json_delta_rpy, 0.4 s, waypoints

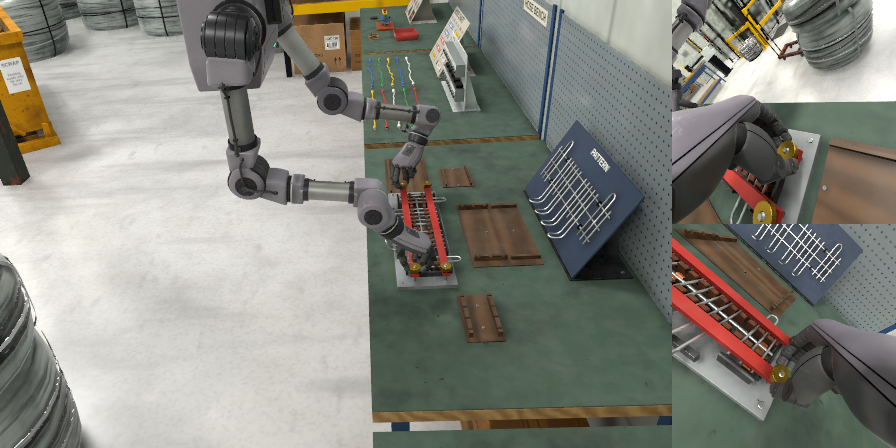R 425 -212 60, 0 1 -100, 99 13 0, 24, tips 16 27 124, 22 67 125, 5 65 126, -12 42 56, -28 40 51. L 418 252 60, 0 -1 -100, 68 74 0, 24, tips 16 -27 124, 22 -66 125, 5 -65 125, -12 -43 55, -28 -40 51. Base. Camera 340 -1437 955, -8 85 -52, 100 5 -7

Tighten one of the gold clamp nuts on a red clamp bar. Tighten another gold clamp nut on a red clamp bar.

{"right": {"position": {"x": 0.1, "y": -2.0, "z": 4.0}, "rotation": {"roll": -0.5, "pitch": 0.1, "yaw": 34.1}, "grip": 0.29, "thumb": {"thumb_x": 0.3, "thumb_y": -2.5, "thumb_z": -0.1}, "index": {"index_x": 0.1, "index_y": 3.5, "index_z": 0.3}, "middle": {"middle_x": 0.0, "middle_y": 2.9, "middle_z": 0.1}, "ring": {"ring_x": 0.1, "ring_y": -0.4, "ring_z": 0.3}, "little": {"little_x": 0.4, "little_y": -0.7, "little_z": 0.7}}, "left": {"position": {"x": 0.0, "y": 0.0, "z": 4.0}, "rotation": {"roll": 0.6, "pitch": 0.3, "yaw": 34.1}, "grip": 0.29, "thumb": {"thumb_x": -0.4, "thumb_y": 2.9, "thumb_z": 0.1}, "index": {"index_x": 0.1, "index_y": -2.7, "index_z": 0.1}, "middle": {"middle_x": 0.0, "middle_y": -2.6, "middle_z": 0.1}, "ring": {"ring_x": 0.2, "ring_y": 0.8, "ring_z": 0.5}, "little": {"little_x": 0.0, "little_y": 1.0, "little_z": 1.0}}, "base": {"forward": -0.1, "left": -0.4, "turn_left": 0.0}}
